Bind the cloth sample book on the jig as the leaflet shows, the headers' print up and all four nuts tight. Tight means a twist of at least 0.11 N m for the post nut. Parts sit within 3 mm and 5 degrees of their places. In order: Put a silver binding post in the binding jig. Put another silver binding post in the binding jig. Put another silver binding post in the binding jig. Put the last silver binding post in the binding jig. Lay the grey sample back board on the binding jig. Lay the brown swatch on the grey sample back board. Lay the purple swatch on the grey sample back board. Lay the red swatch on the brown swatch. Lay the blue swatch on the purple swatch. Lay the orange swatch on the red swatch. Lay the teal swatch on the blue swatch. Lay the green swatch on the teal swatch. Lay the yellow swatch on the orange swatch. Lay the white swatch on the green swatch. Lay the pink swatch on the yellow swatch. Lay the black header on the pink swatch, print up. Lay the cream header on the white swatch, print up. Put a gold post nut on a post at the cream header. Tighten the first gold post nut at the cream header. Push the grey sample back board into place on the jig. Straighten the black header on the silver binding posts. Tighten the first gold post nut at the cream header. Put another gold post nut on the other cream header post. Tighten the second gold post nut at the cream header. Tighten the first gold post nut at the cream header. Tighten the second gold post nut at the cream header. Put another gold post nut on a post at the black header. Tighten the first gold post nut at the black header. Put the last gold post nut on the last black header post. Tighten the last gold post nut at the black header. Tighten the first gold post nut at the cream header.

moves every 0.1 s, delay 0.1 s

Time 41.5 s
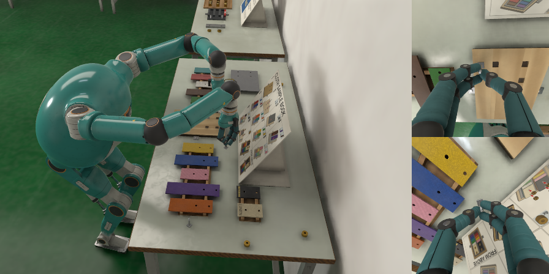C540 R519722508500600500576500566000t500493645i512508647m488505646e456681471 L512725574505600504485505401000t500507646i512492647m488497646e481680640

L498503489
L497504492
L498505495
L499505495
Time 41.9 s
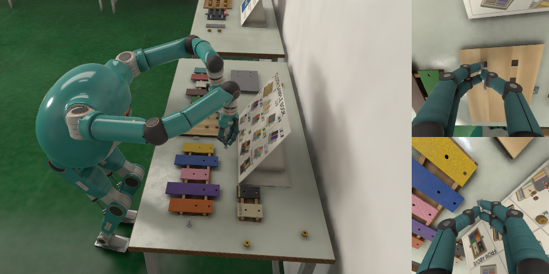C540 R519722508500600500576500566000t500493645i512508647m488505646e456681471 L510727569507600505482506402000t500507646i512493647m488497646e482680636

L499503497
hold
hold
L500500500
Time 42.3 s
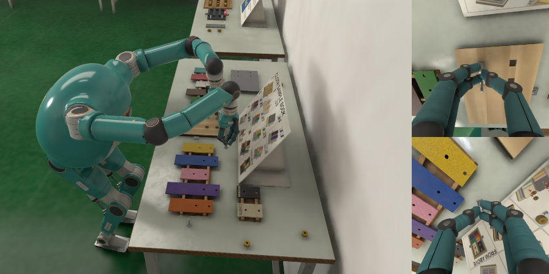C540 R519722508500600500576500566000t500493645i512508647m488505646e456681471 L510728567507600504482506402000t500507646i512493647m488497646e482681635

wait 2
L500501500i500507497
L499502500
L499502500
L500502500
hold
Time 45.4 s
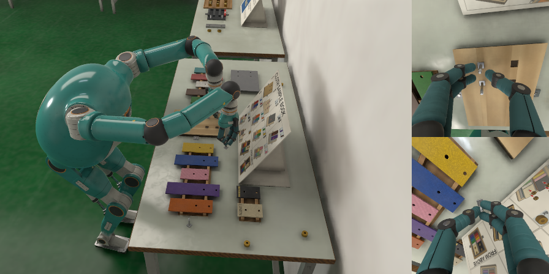C540 R519722508500600500576500566000t500493645i512508647m488505646e456681471 L510730567507600504482506402016t500517645i512484647m488485647e482681635

L500480500
L500476500
L500477502500499500500t500504500i500496500m500495500
L505484511499493501500
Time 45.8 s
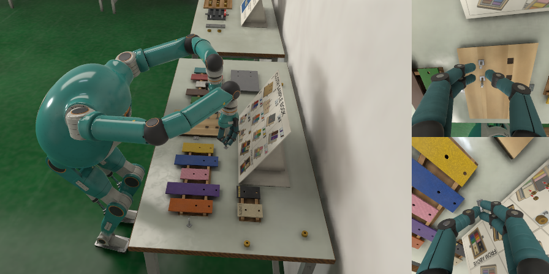C540 R519722508500600500576500566000t500493645i512508647m488505646e456681471 L510723567507600504482506402016t500517645i512484647m488484647e482678635

L510492521499487501500
L513496526499484501500t500506500i500494500m500494500
R500500501 L513496526499484501500t500504500i500496500m500496500
R499500506501497500500 L512496525499484501500t500509500i500491500m500491500
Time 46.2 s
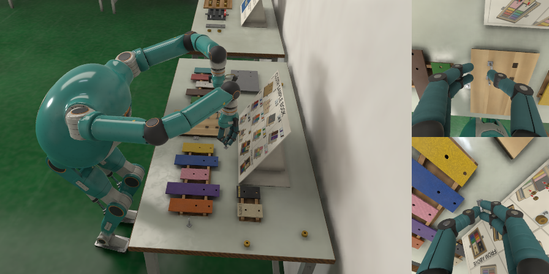C540 R519722508500600500576500566000t500493645i512508647m488505646e456681471 L513718575505600504498504400026t500522645i512479647m488479647e480676639

R498501514501493500500 L512496525499484501500t500504500i500496500m500496500
R496501523501489500500 L512496525499484501500t500510500i500490500m500490500
R495501530502486500500e504497512 L512495525499484500500t500503500i500496500m500497500
R494500532502485500500e504498513 L512495525499484500500t500510500i500489500m500490500
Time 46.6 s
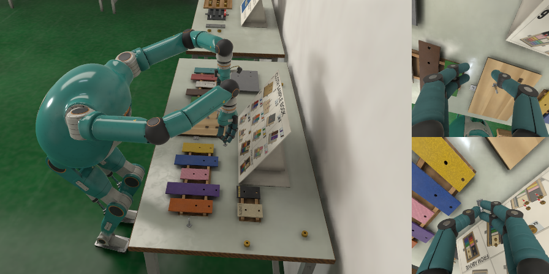C540 R518723513500600501569499573000t500493645i512508647m488505646e457682473 L519716586503600503522502403041t500530645i512472647m488472647e478676645

R494500532502484499500e505499514 L512495525499484501500t500503501i500497500m500497500
R494501532502484499500e505501515 L513495525499484501500t500511500i500489499m500489499e494496509
R495501531502485500500 L513495524499484501500t500503500i500497500m500496500
R495501531502485500500 L512495524499483500500t500510500i500490500m500489500
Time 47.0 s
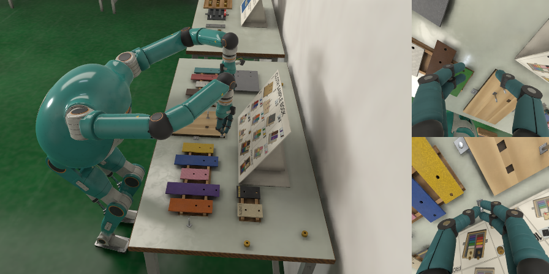C540 R516723528500600504549496587000t500493645i512508647m488505646e459681479 L524714597501600502546501411056t500537646i512464647m488464647e475675650

R496501531502485499500 L511498524499484500500t500503500i500497500m500496500
R497502526501488499500 L509500520499488500500t500509500i500491500m500491500
R497502519501492500500 L508502516500491500500t500504500i500496500m500496500
R498502511501496500500 L509502519500489500500t500510500i500490500m500491500
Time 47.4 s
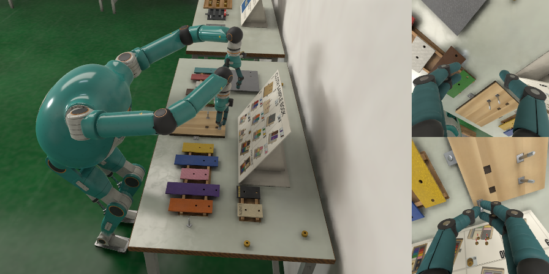C540 R514724541500600506530494595000t500493645i512508647m488505646e461682487 L529713607500600500565500424072t500545646i512456647m488456647e474675653

R498503506 L511502524500486500500t500504500i500496500m500496500
R498505506 L512502526500485500500t500509500i500491500m500491500
R498506508 L513502525501485500500t500503500i500497500m500497500
R498506508 L513503526501485500500t500509500i500491500m500491500
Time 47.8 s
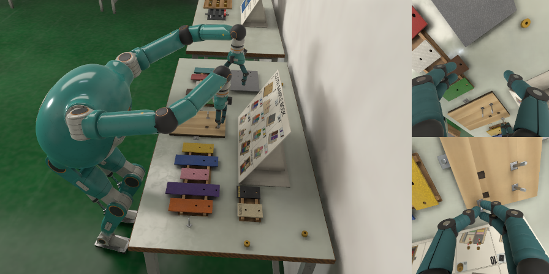C540 R513725545500600507526493596000t500493645i512508647m488505646e462683489 L534714617500600500578500438087t500553646i512449647m488448647e473676655

R498506508 L513503527500485500500t500502500i500497500m500498500
R498505507 L513502527500485500500t500509499i500490499m500490499
R498504505 L513502527500485499500t500502499i500497499m500497499
R499502502 L514503526500485499500t500510500i500490500m500490500
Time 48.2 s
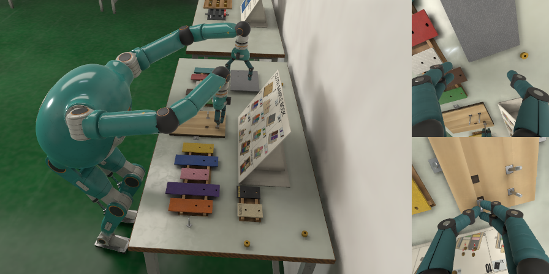C540 R512728549500600507526493596000t500493645i512508647m488505646e462684491 L540715629499600500591500458101t500559646i512442647m488442647e473677655

L514504526501485500500t500502500i500498500m500498500
L513503525501485500500t500509500i500491500m500491500
L513501525500485500500t500502500i500499500m500498500
L511500520500488500500t500508500i500492500m500492500
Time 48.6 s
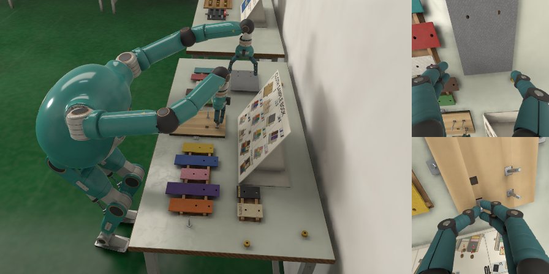C540 R512728549500600507526493596000t500493645i512508647m488505646e463685491 L546716640500600500598500480115t500566646i512434647m488434647e475678653

L507501514501492499500t500506500
L504501507501496499500
L501500503m500499500
hold
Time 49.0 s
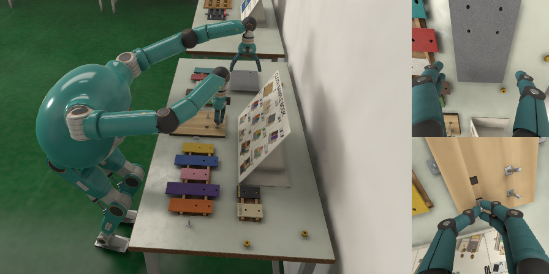C540 R512728549500600507526493596000t500493645i512508647m488505646e463685491 L549717647500600500600500493126t500575646i512426647m488426647e477678649

Ri500494498
hold
hold
R500501500
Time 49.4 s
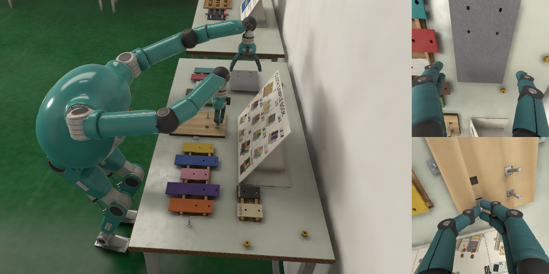C540 R512728549500600507526493596000t500493645i512507647m488505646e463685491 L549717647500600500600500493126t500576646i512426647m488426647e477678649

R499502499
R499502499
R500502499
hold
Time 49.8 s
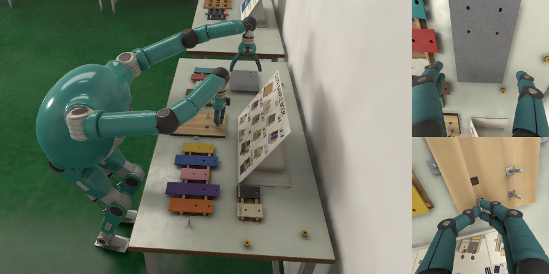C540 R511729549500600507526493596000t500493645i512507647m488505646e462685490 L549717647500600500600500493126t500576646i512426647m488426647e477678649

hold
hold
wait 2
R500500501
hold
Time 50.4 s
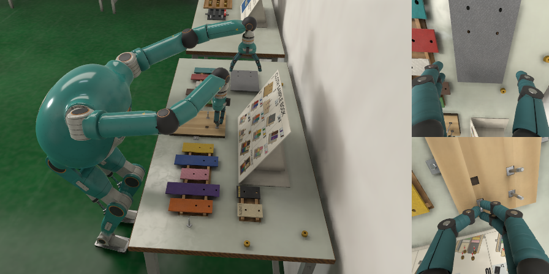C540 R512729549500600507526493596000t500493645i512507647m488505646e463685490 L549717647500600500600500493126t500576646i512426647m488426647e477678649

R500501501
hold
R500502500
R500502500
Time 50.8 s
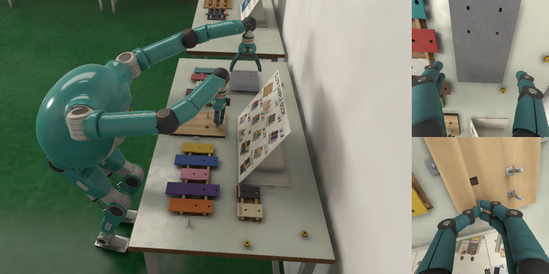C540 R512729549500600507526493596000t500493645i512507647m488505646e463685490 L549717647500600500600500493126t500576646i512426647m488426647e477678649

hold
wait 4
R500501500
hold
hold
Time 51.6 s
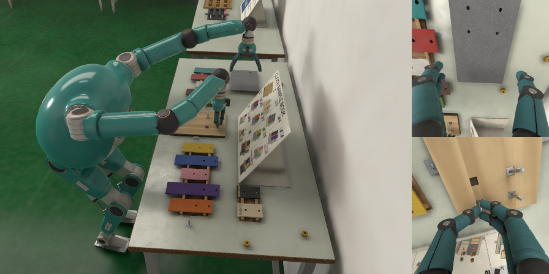C540 R512730549500600507526493596000t500493645i512507647m488505646e463686490 L549717647500600500600500493126t500576646i512426647m488426647e477678649

hold
Rt500501500i500497499
Rt500499500i500499500
Rt500498500i500502500m500502500
Rt500497500i500503500m500503500
Rt500496500i500504500m500505500
Rt500492500i500508500m500509501
Ri500506500
